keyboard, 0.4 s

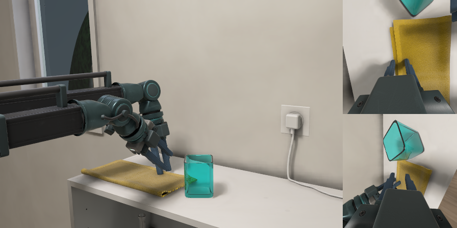R -27 322 1026, 46 68 57, -42 73 -53, 30. L -36 392 1151, 19 97 -15, -63 0 -78, 27. Camera 1362, -1 19 98, 100 3 0

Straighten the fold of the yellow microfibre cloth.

L> x10
